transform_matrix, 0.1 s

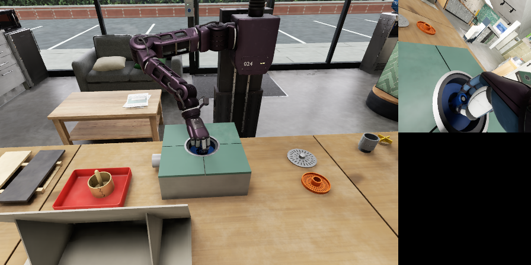R 434 -260 83, 0 0 -100, 93 37 0, 11, tips 10 26 104, 21 51 106, 4 48 105, -8 36 47, -18 36 43. Base. Camera 1027 -313 567, -82 6 -57, 8 100 -1
matrix: -0.374 0.928 0.002 0.434 0.928 0.374 0.002 -0.260 0.001 0.003 -1.000 0.083; gripper: 0.011; thumb: 0.010 0.026 0.104; index: 0.021 0.051 0.106; middle: 0.004 0.048 0.105; ring: -0.008 0.036 0.047; little: -0.018 0.036 0.043
base: 0.000 0.000 0.000

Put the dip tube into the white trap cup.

matrix: -0.374 0.927 0.002 0.433 0.927 0.374 0.002 -0.260 0.001 0.002 -1.000 0.081; gripper: 0.000; thumb: 0.018 0.058 0.088; index: 0.016 0.029 0.095; middle: 0.004 0.035 0.097; ring: -0.009 0.035 0.047
